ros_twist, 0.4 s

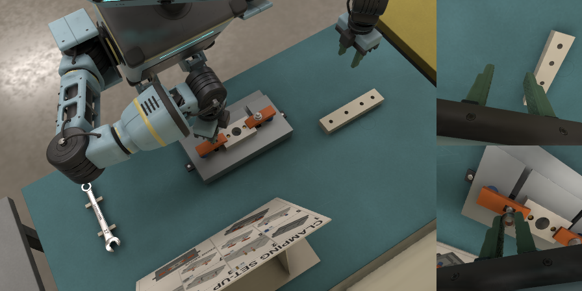R 418 -65 118, 0 0 -100, -66 75 0, 16. L 420 371 132, 0 0 -100, 100 2 0, 42. Base. Camera 850 -239 1002, -40 17 -90, 51 86 -6

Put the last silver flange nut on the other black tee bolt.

right_twist: {linear: {x: 0.000, y: 0.000, z: -0.019}, angular: {x: 0.00, y: 0.00, z: 0.00}}
right_gripper: {position: 0.012}
left_twist: {linear: {x: 0.000, y: 0.000, z: 0.000}, angular: {x: 0.00, y: 0.00, z: 0.00}}
left_gripper: {position: 0.043}
cmd_vel: {linear: {x: 0.000, y: 0.000}, angular: {z: 0.000}}
